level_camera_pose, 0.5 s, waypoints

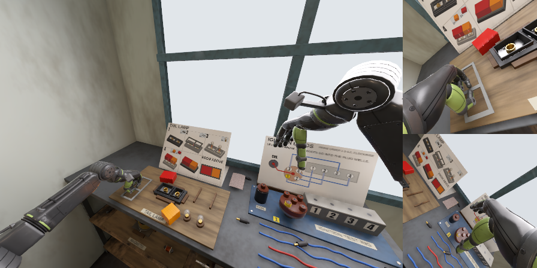R 257 214 342, 0 100 0, -1 0 100, 96, tips 15 -12 123, 21 106 124, 4 106 125, -13 107 122, -28 104 102. L -331 529 506, 0 100 0, -29 0 -96, 0, tips 17 -35 106, 19 -54 108, 6 -44 67, -10 -41 60, -22 -41 54. Base. Camera 559, 0 41 91, 100 0 0
R564554335500600500499500600096t500500500i500500500m500500500r500500500l500500500 L417632376500600500471500404000t500500500i500500500m500500500r500500500l500500500 B500500500

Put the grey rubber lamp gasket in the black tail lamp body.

L417624377500600500471500404000t501497499i500503498l501500501
